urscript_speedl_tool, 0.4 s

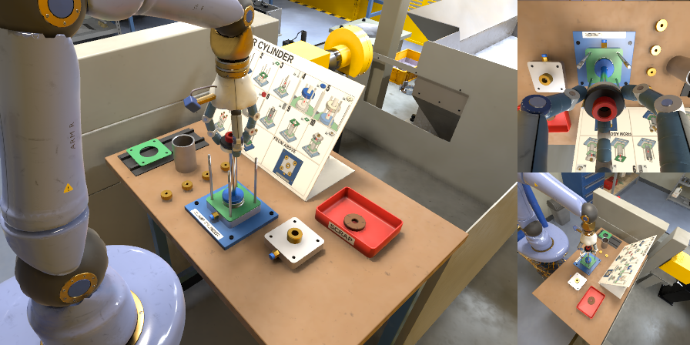R -38 444 639, 1 100 0, -18 0 98, 44, tips 0 -32 147, 29 16 147, -22 13 148. Base. Camera 646, 2 64 77, 100 -3 0

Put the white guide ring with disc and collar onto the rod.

speedl(in_tool([-0.001, 0.003, 0.017, 0.00, 0.00, 0.00]), a=5)
rq_move(203)
set_thumb([0.000, 0.000, 0.000])
set_index([0.000, 0.000, 0.000])
set_middle([0.000, 0.000, 0.000])
set_base([0.000, 0.000, 0.000])
